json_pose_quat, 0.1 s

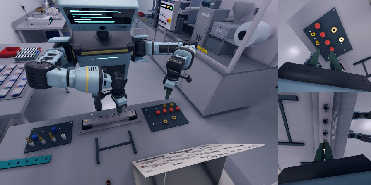R 420 23 84, 0 0 -100, -97 -25 0, 7. L 433 319 152, 0 0 -100, 71 -70 0, 32. Base. Camera 947 -57 657, -73 27 -63, 30 95 6
{"right": {"position": [0.420, 0.023, 0.084], "rotation": [0.001, -0.792, 0.611, -0.001], "gripper": 0.007}, "left": {"position": [0.433, 0.319, 0.152], "rotation": [0.001, -0.923, -0.384, 0.001], "gripper": 0.032}, "base": [0.000, 0.000, 0.000]}

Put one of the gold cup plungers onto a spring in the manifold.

{"right": {"rotation": [0.001, -0.792, 0.611, 0.000], "gripper": 0.022}}
